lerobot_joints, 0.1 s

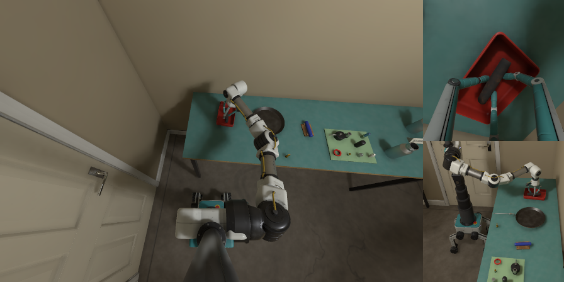R joints 67 15 -60 56 66 -89 -55, 732 -108 870, 1 17 -98, 3 98 17, 39, tips 0 -17 200, 26 17 199, -26 16 200. Torso joints 402. Base. Camera 51 -5 1904, 41 1 -91, 1 -100 0
{"j1.pos": 67.2, "j2.pos": 15.0, "j3.pos": -60.0, "j4.pos": 56.1, "j5.pos": 65.9, "j6.pos": -89.2, "j7.pos": -54.6, "grip.pos": 23, "thumb_x.pos": 0.0, "thumb_y.pos": -17.4, "thumb_z.pos": 200.4, "index_x.pos": 25.6, "index_y.pos": 16.6, "index_z.pos": 199.4, "middle_x.pos": -25.6, "middle_y.pos": 16.4, "middle_z.pos": 199.8, "t1.pos": 402.0, "forward.pos": 0.0, "left.pos": 0.0, "turn_left.pos": 0.0}

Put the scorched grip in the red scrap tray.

{"j1.pos": 67.2, "j2.pos": 15.0, "j3.pos": -60.0, "j4.pos": 56.1, "j5.pos": 65.9, "j6.pos": -89.3, "j7.pos": -54.5, "grip.pos": 22, "thumb_x.pos": 0.0, "thumb_y.pos": -17.4, "thumb_z.pos": 200.4, "index_x.pos": 26.1, "index_y.pos": 16.6, "index_z.pos": 199.4, "middle_x.pos": -25.6, "middle_y.pos": 16.9, "middle_z.pos": 199.8, "t1.pos": 402.0, "forward.pos": 0.1, "left.pos": 0.0, "turn_left.pos": 0.0}
